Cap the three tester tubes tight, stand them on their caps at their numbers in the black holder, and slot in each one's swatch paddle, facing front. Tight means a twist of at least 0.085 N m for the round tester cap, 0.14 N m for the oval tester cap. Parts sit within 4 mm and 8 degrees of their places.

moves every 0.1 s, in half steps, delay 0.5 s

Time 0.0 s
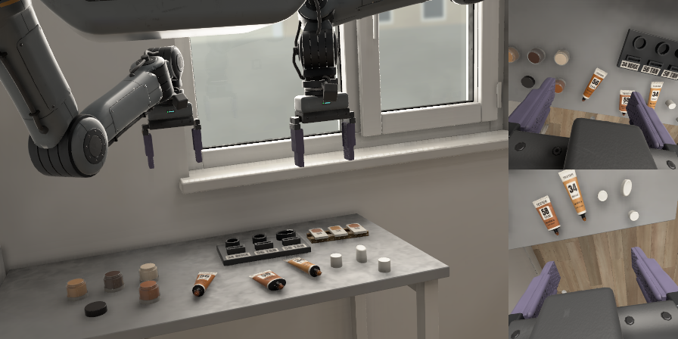C512 R528552505500600500596500527094e598469500 L449553535500600500596500527094e423527453

hold
R500496500 L500496500
R500484500e500484500 L500484500e500484500
R500468500e500466500 L500468500e500466500
R501454502e500456500 L501454502e500456500
R500448500e500454500 L500448500e499456503
R500450500e500456500 L500450500e499458503
R500458500e500460500 L500458500e500460500
R500462500e500462500 L500462500e500460500
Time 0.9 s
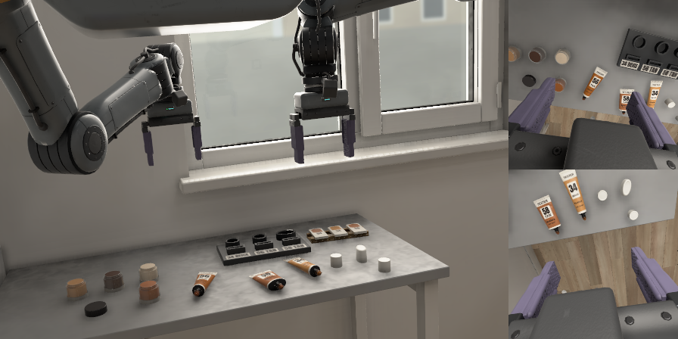C512 R528550505500600500596500527094e598468500 L449550535500600500596500527094e423526453

R500464500e498460501 L500462500e500460500
R500462500e498460501 L500462500e500460500
R500464500e500462500 L500464500e501460497
R499474498e499466498 L500474500e500462496
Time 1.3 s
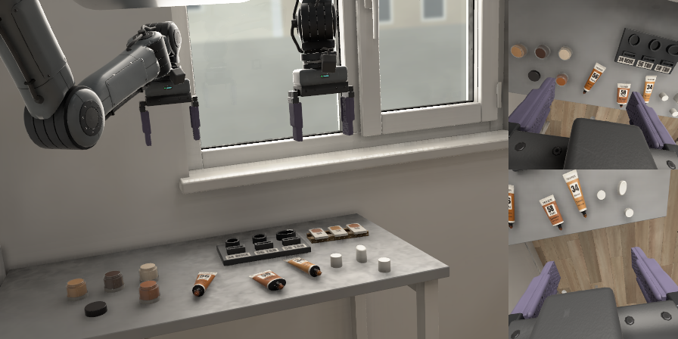C512 R528539506500600500596500527094e598458500 L449539535500600500596500527094e423516454

R499488498
R500498500
hold
hold
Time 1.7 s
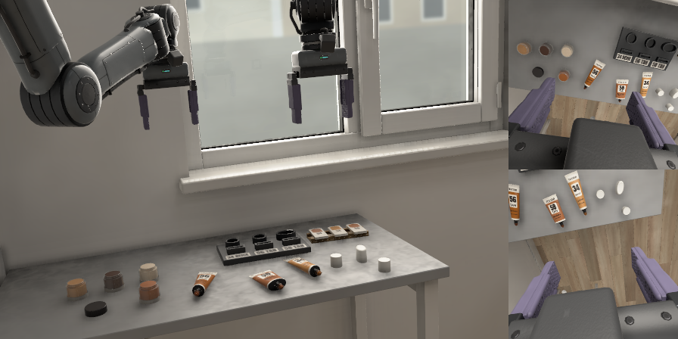C512 R528530506500600500596500527094e598449500 L449531535500600500596500527094e423507454

hold
hold
hold
Le485498507
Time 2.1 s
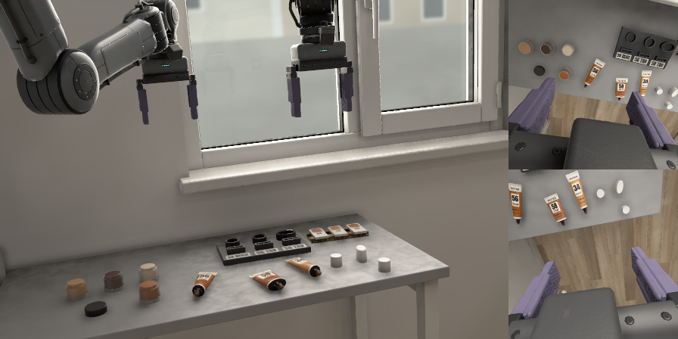C512 R528528505500600500596500527094e598445500 L449529535500600500596500527094e423503453

Le479496511
hold
hold
hold
hold
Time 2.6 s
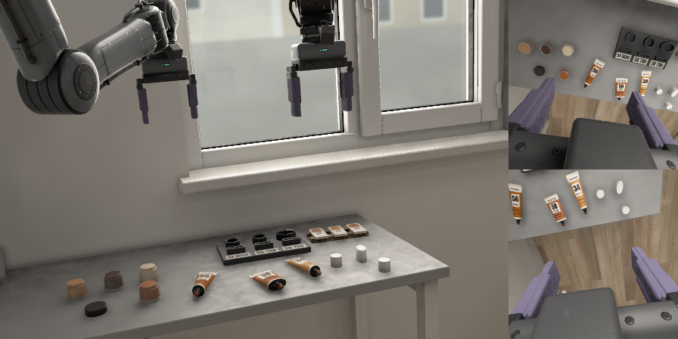C512 R528528505500600500596500527094e598445500 L449529535500600500596500527094e423503453

B500499500
B501494503
B502486507
B504476512
B505467517
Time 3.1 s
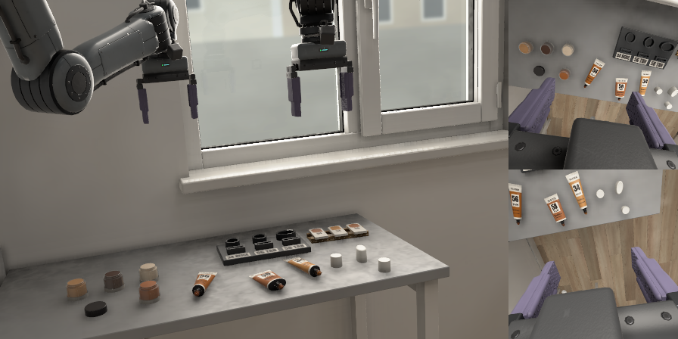C512 R528528505500600500596500527094e598445500 L449529535500600500596500527094e420502454

B507459522
B508452525
B509445528
B510440531
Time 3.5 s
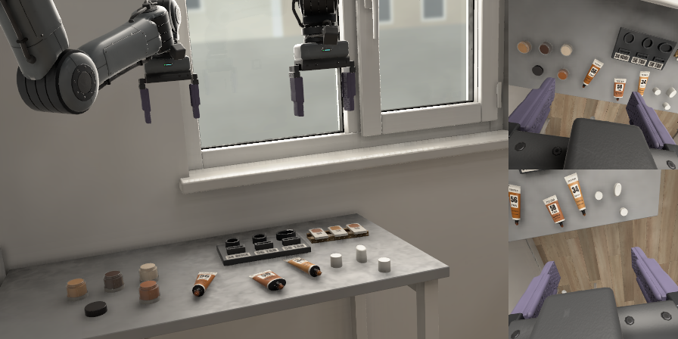C512 R530528508500600500596500528094e600445502 L451529536500600500596500528094e423502455

B511437533
B511435534
B512434534
B512434534
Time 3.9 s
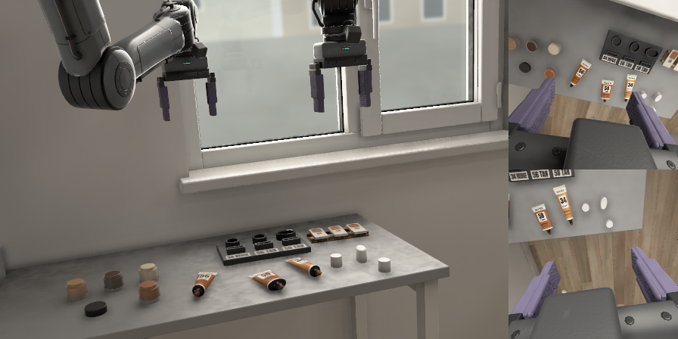C512 R542528520500600500594500535094e610445517 L460529542500600500594500535094e436502459

B511436534
B510439532
L499500498 B510443530
B509448527
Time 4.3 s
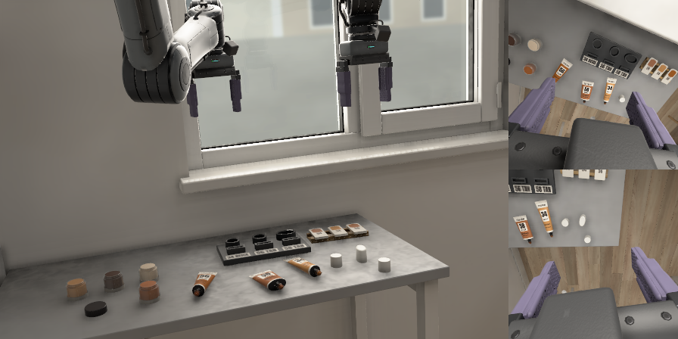C512 R555528536500600500590500543094e625445543 L472528551500600500590500543094e458502467

B507455523
B506463519
B505472515
B503480510
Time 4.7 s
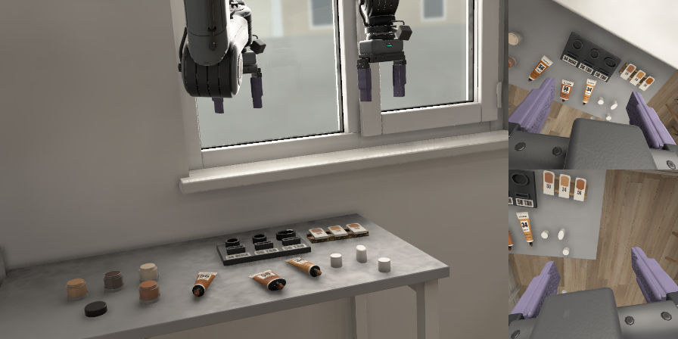C512 R571528559500600500585500553094e638445570 L486529565500600500585500553094e479502478

B501490505
hold
hold
hold
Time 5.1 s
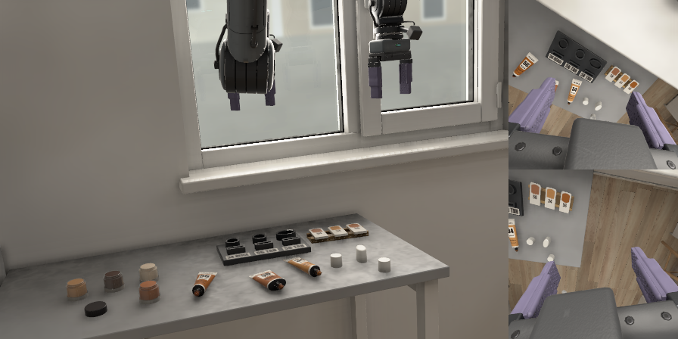C512 R578528574500600500581500559094e645445591 L494528573500600500581500559094e494502487

hold
hold
hold
hold
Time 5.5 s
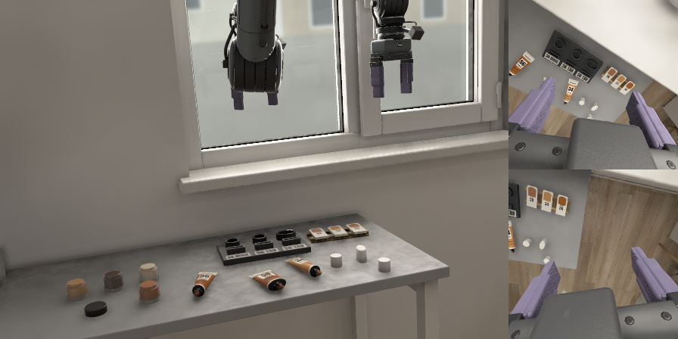C512 R579528576500600500580500560094e647445596 L495528575500600500580500560094e498502490

R497502499500498500500
R492504498499496503500
R482508497500492504500
R473514495500486507500
R464518495498482508500
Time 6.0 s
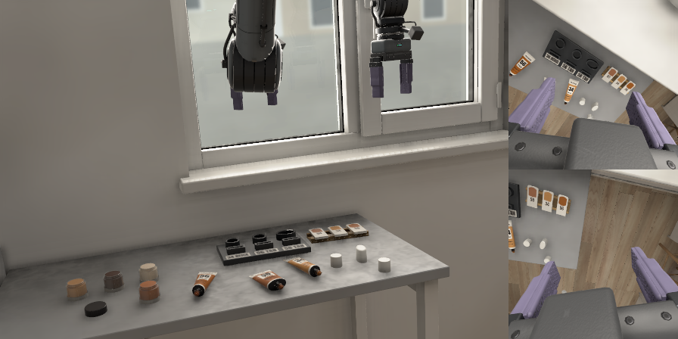C512 R579528576500600500580500560094e647445596 L495528575500600500580500560094e497502490

R455522493499478510500e482528502
R446526489501474513500e481534500
R441530485502470515500e478536499
R434530485503468517500e477540498
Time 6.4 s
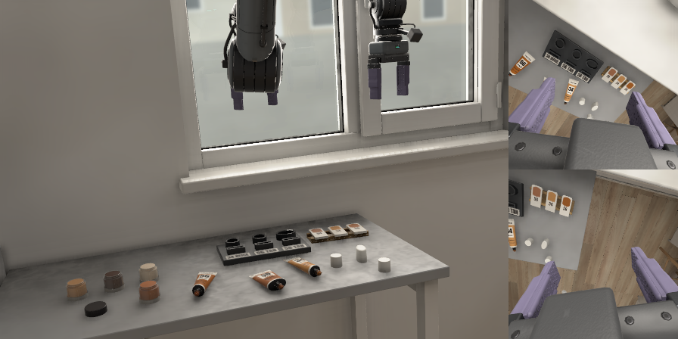C512 R577529576498600500577502564094e646446597 L495528575500600500580500560094e498502490

R427532482505468518500e475544494
R425536479505466518500e474550488
R424540477507466519500e473556484
R421540476510466520500e473560479
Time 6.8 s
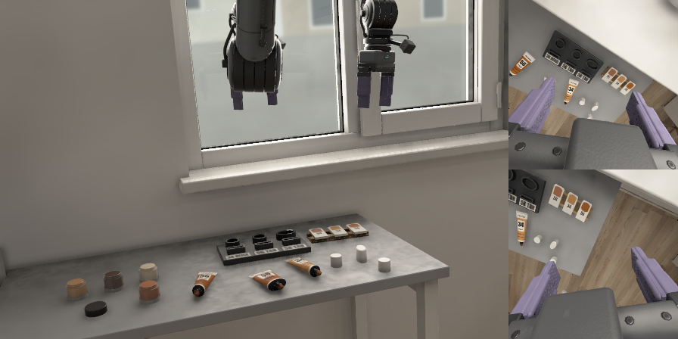C512 R566535574489599499564508577094e642451597 L495528575500600500580500560094e498502490

R422540474513466518500e472562475
R425542471515468516500e473564465
R430546471516470514500e476566458
R437548471516472511500e477566453
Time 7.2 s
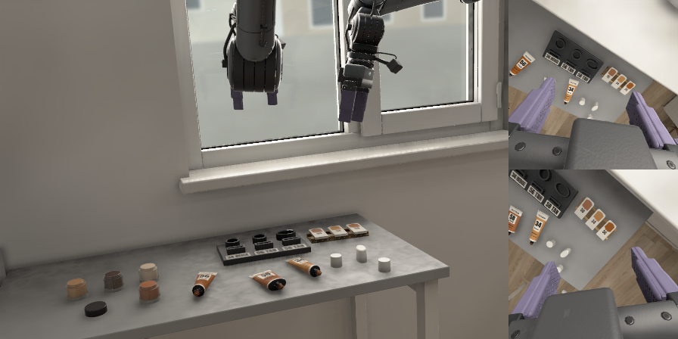C512 R550542570477597497541512591094e636461596 L495528575500600500580500560094e498502490

R443548470517474508500e480566446
R454550468519476504500e482564441
R463552467519478500500e483560435
R473554465516480495500e485556431
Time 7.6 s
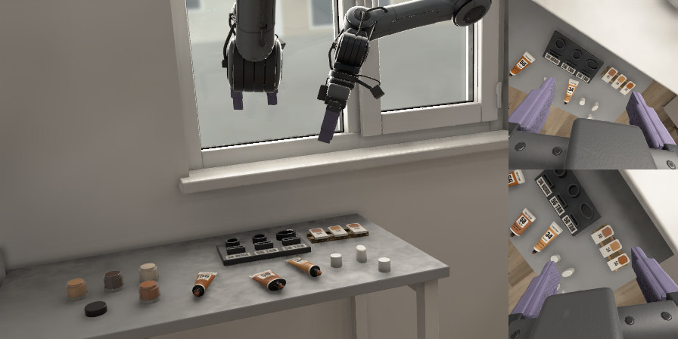C512 R535551564466594499518508598094e629475590 L495528575500600500580500560094e497502490

R484556463515480490500e486550429
R493556459513482487500e489546426
R503556456509482485500e491540425
R513554454508482483500e494534426
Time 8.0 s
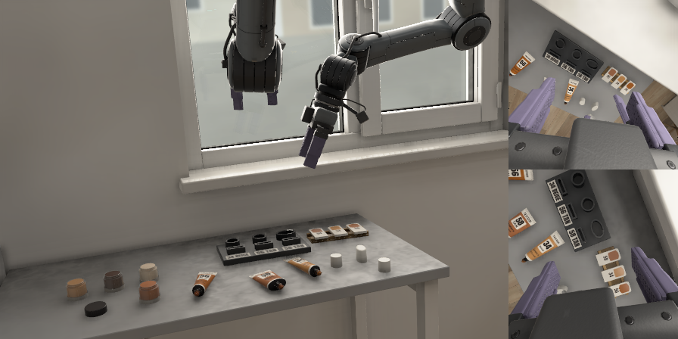C512 R522563557461592504495494600094e624490579 L495528575500600500580500560094e498502490

R520550452506482480500e493528429
R525548449502482480500e493524433
R525542449500484481500e494518438
R530538450499486479500e494514442
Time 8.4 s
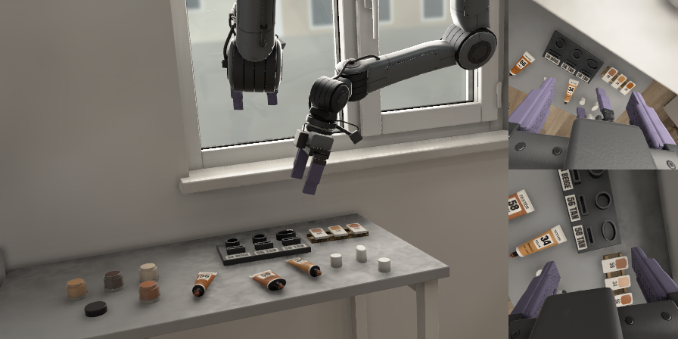C512 R519575548468594508480485597094e621501563 L495528575500600500580500560094e498502490

R530532453495486482500e495510447
R527528457495486484500e497508454
R525522461496490486500e497504462
R521516466495492489500e497504469
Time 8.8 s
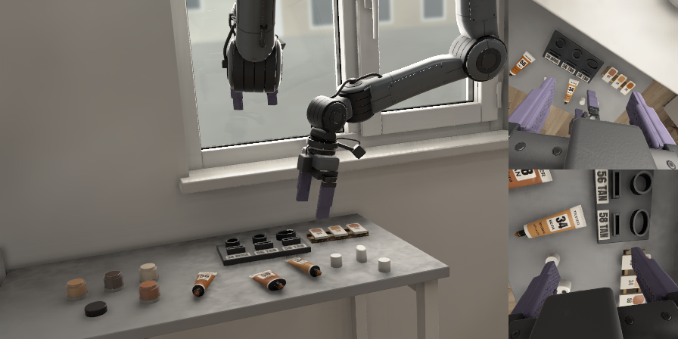C512 R523587537481598507464487592094e619508547 L495528575500600500580500560094e498502490

R516512473496494490500e498502475
R511508484498496494500e499502484
R505504492
R502502499500498500500
